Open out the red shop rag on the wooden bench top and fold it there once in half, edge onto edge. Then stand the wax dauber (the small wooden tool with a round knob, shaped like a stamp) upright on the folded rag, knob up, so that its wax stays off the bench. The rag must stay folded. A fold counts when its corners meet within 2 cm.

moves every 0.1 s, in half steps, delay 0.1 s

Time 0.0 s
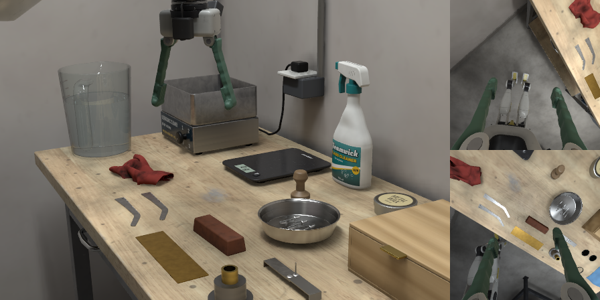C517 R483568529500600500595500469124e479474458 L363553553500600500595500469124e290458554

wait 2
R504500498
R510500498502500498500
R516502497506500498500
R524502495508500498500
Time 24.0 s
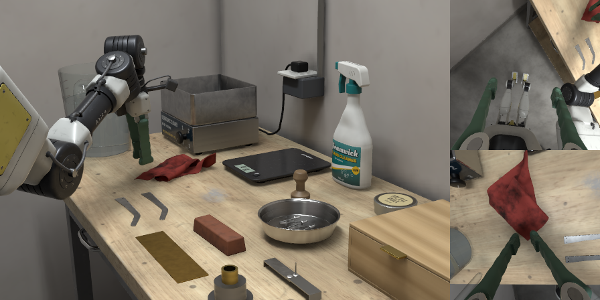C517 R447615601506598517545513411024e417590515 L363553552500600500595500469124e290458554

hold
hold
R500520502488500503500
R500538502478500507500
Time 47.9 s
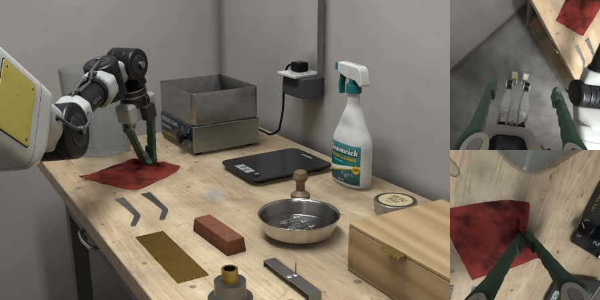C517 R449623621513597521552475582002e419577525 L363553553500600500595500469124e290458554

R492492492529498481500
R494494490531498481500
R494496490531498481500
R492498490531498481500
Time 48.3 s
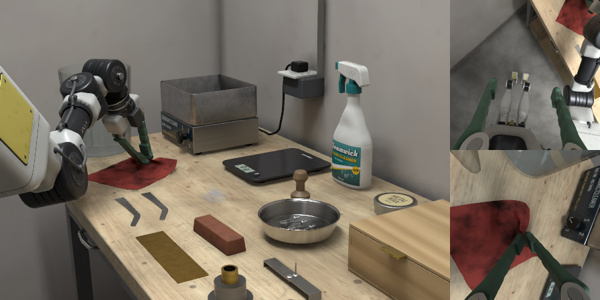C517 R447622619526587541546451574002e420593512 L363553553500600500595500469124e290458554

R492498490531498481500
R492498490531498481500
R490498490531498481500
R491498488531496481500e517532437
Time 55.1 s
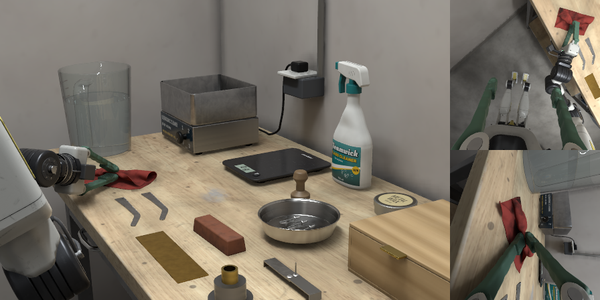C517 R431621595542534584515406531002e428615463 L363553553500600500595500469124e290458554

hold
hold
hold
hold
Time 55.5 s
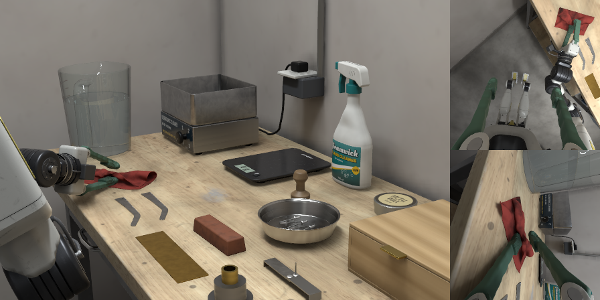C517 R431621595542534584515406531018e428615463 L363553553500600500595500469124e290458554

R494498490
R483494469
R482484459496502502500
R487470469484502507500
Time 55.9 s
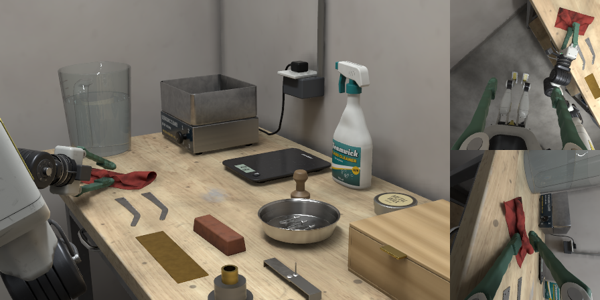C517 R429620591542535584515406532018e427616461 L363553553500600500595500469124e290458554

R495464486476502511500
R498470496479502511500
R496478500484500509500
R498474504488500505500e427498557
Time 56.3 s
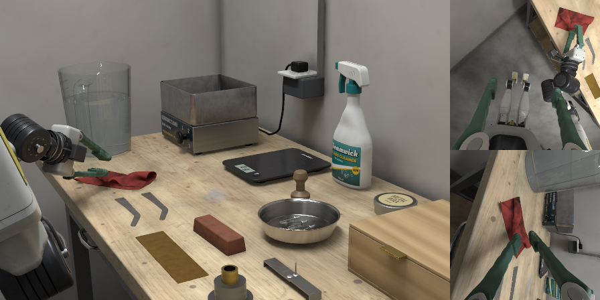C517 R428613588539549578522413544018e421616468 L363553553500600500595500469124e290458554

R498474502488500505500e377502557
R496490496488502505500e386498545
R498502496e441496523
R502504498498502500500e482498507
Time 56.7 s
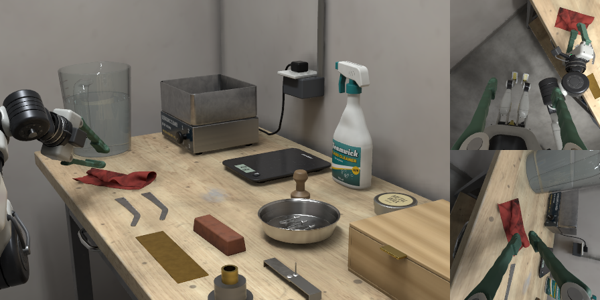C517 R427609587536557574525418551018e402616479 L363553553500600500595500469124e290458554

hold
hold
R533510519494500502482e494496510
R568520537490498504500e511492517
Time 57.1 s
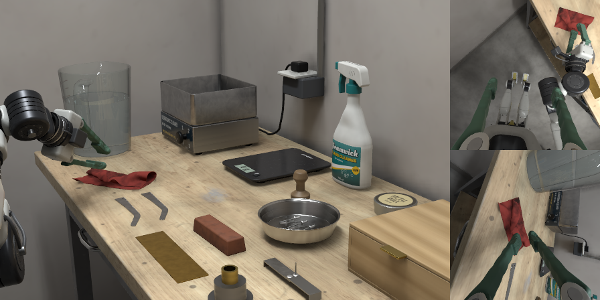C517 R428610588537558573525418552018e400616480 L363553552500600500595500469124e290458554

R582524542488496507500e541490522
R582526538486496507500e535484530
R573526531486498507500e502484536
R553526526488498507500e480484535
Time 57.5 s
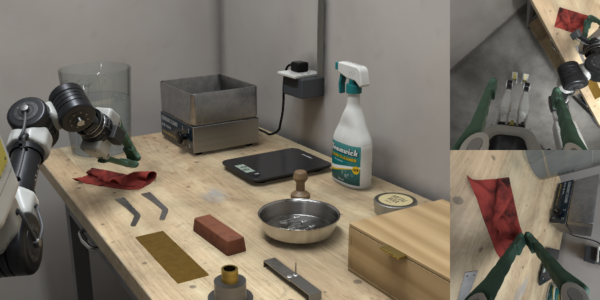C517 R446615597533567567528426561000e405613485 L363553553500600500595500469124e290458554

R529526519
R513524515
R507522512
R507516512
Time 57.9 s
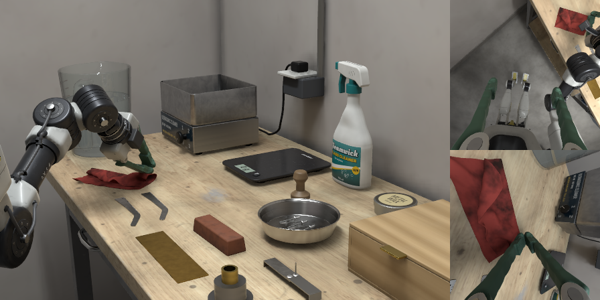C517 R452621601530571564530430564000e400611491 L363553553500600500595500469124e290457554

R504508508
hold
hold
hold
R500498500 L500498500
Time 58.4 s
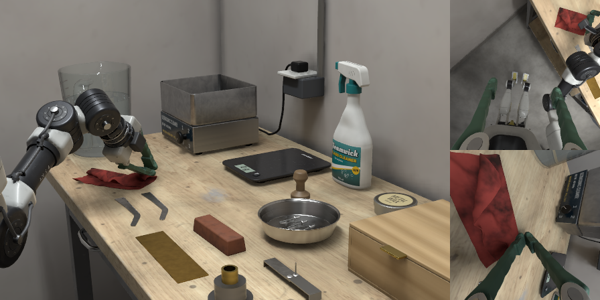C517 R452623602530571564530429564000e397611492 L363553552500600500595500469124e290457554

R502484502e549500476 L500486500e500494502
R502464504502500500500e590486454 L500468500502500500500e500482502
R504456500e588466450 L502458498e500470500
R500462498e566458459 L502464498e502470500
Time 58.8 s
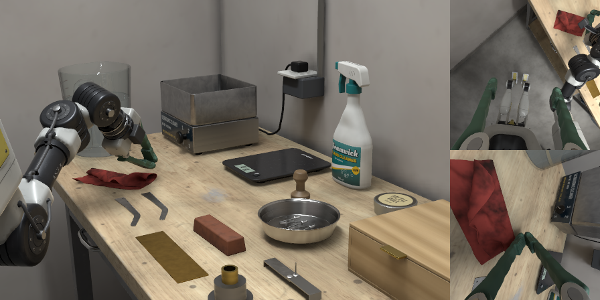C517 R453617603531570564530428563000e408609487 L363548553500600501595500469124e290455554

R496480496e550466466 L500478500e504484504
R494506496498498502500e537484476 L498496502498500500500e504502510
Re515498489
R500506498 L500502502
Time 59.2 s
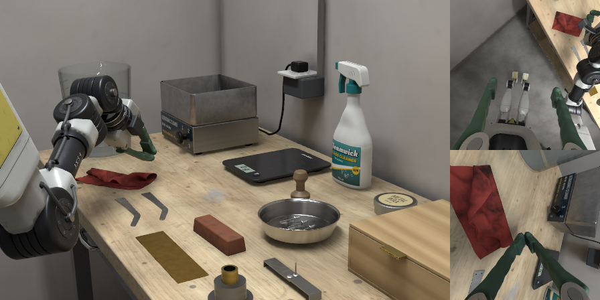C517 R452614602531570564530429564000e422602479 L363544552500600500595500469124e290452555

hold
hold
R496502496486500507528
R496506492473500513500
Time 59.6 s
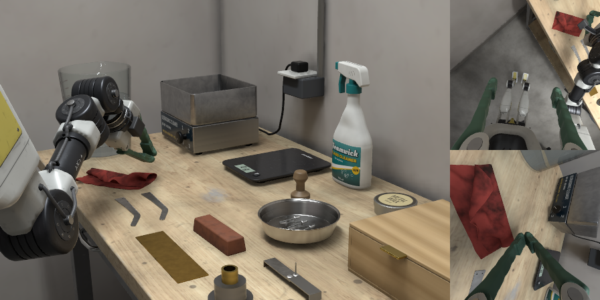C517 R452615602530572563530430565000e422602479 L363544552500600500595500469124e290452556

R494506492469500515500
R493508488467500515500
R495506488467500515500
R495506488467500515500
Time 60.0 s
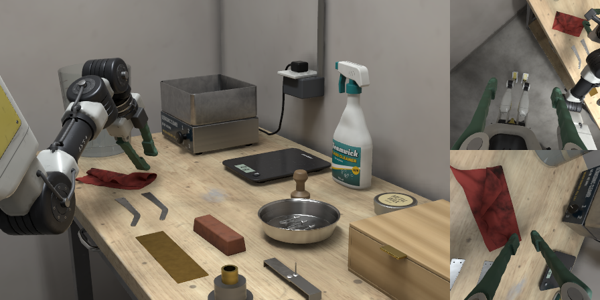C517 R451616599521587545537451579028e418598490 L363544553500600500595500469124e290452556

R495508488469500515500
R495508488469500515500
R493510488467500515500
R493510488467500515500
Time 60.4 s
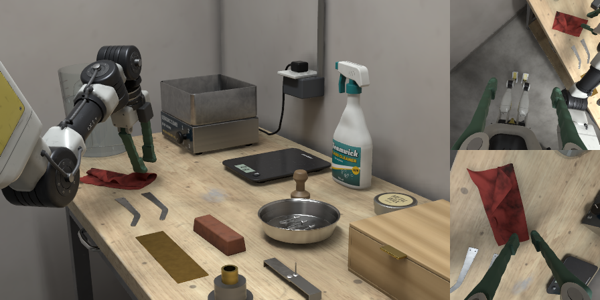C517 R449618597510597523541475588028e418590502 L363544553500600500595500469124e290452556

R495510488469502515500
R495508488471502515500
R496504492482500509500
hold
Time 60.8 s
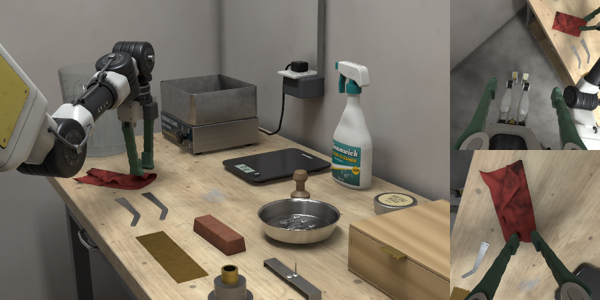C517 R448620594500600500543500590028e420580512 L363544553500600500595500469124e290452556

hold
hold
R498512500
R496524502
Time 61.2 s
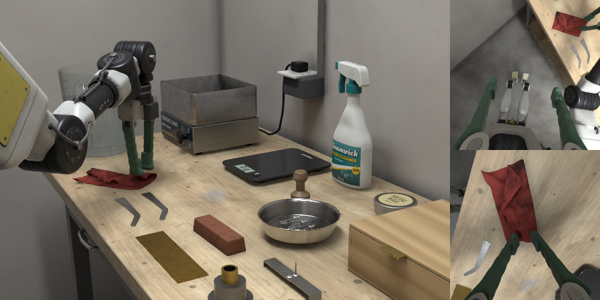C517 R448620594499600499542501591028e421579513 L363544552500600500595500469124e290452556

R496528500
R498524500
R498516500
hold
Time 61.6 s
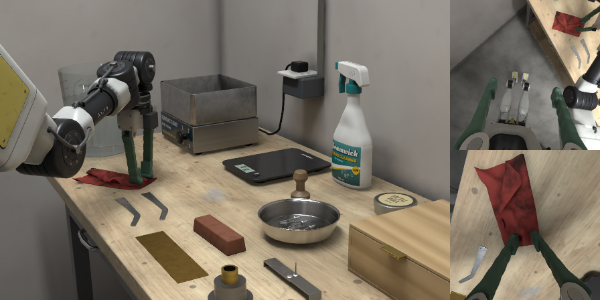C517 R447626594499600499542501591028e420580512 L363544553500600500595500469124e290452556

hold
hold
R496504496500500500526
R494504490
hold
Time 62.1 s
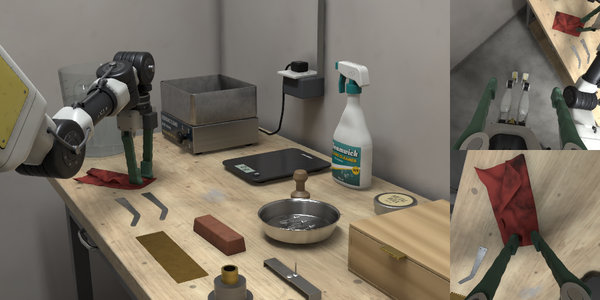C517 R447626594500600500542500591029e420581512 L363544553500600500595500469124e290452556

hold
hold
hold
hold
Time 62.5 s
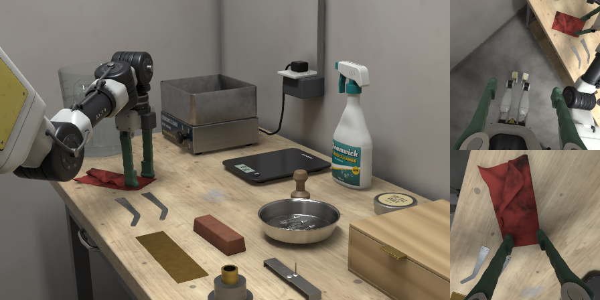C517 R447625593500600500542501591054e419581511 L363544552500600500595500469124e290452556

hold
R500488498
R500472498
R500476502
hold
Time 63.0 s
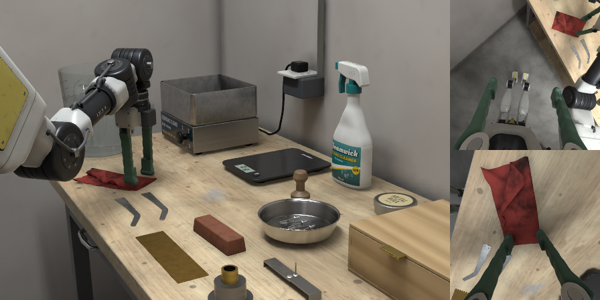C517 R447623593500600500542501591054e419581512 L363544553500600500595500469124e290452556

hold
hold
R494496508500526500460
R487492513502550500460
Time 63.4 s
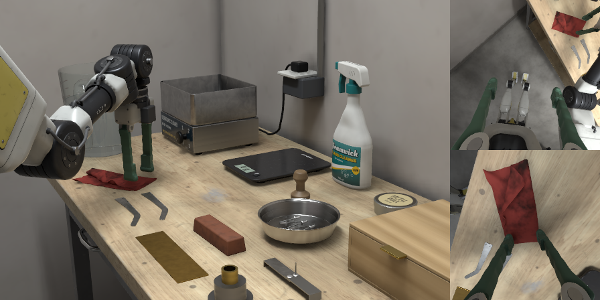C517 R446622593500600500542501591054e420581512 L363544553500600500595500469124e290452556

R483490517502558500460 L500500500
R483492515500558500460
R483492515500558500466
R485492517500560500500
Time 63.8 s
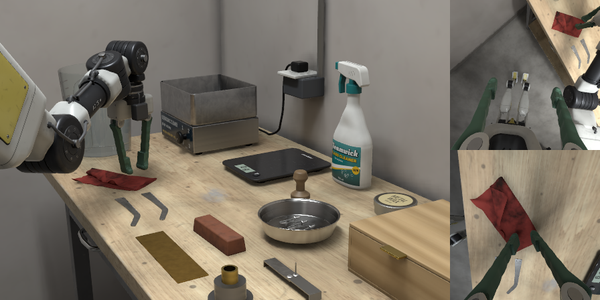C517 R443620596500600500575500566019e419579514 L363544552500600500595500469124e290452555

R485494517502560500500
R483496515502558500500
R483496515502558502500
R483494517502558502500
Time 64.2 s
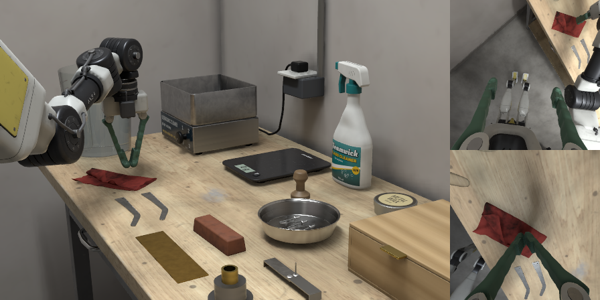C517 R440618600500600501597500525000e419576516 L363544553500600500595500469124e290452556

R485498517500558500500
R485500515500558500500
R485498515502558500500
R483500515502558502500
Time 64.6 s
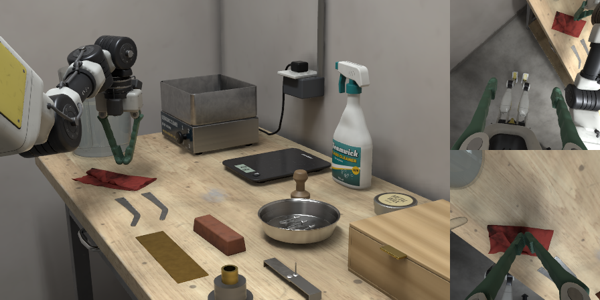C517 R436618603500600502598500480000e417572520 L363544553500600500595500469124e290452555

R483502517502558502500
R483502517502558500500e483472523
R485504515500558500500e483470523
R485504515500556502500e481474521
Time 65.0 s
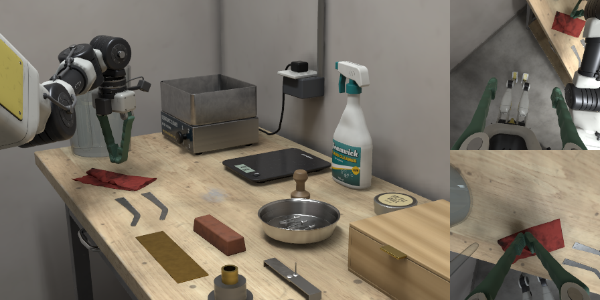C517 R432618607500600503579502439000e414568524 L363544552500600500595500469124e290452556

R485512511500546502500e479478517
R490518508498532500500
R492526504496516500500
R494530502496506500500
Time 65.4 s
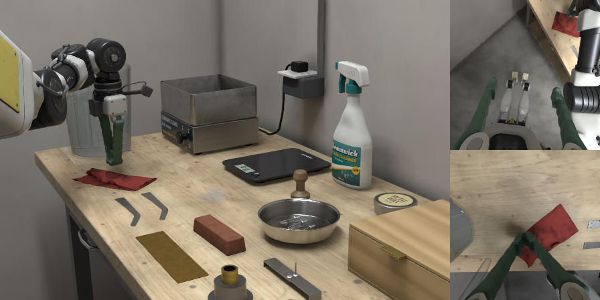C517 R430621609500600502553502416000e410562528 L363544553500600500595500469124e290452555

R498520500498500500500
hold
hold
hold
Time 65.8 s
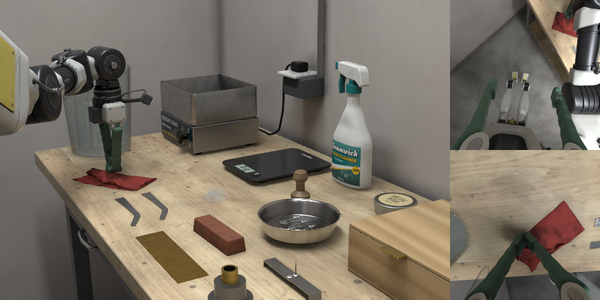C517 R429625610500600500551500414000e408561529 L363544553500600500595500469124e290452556

R498504494
R494506490
R491504488
R486500489
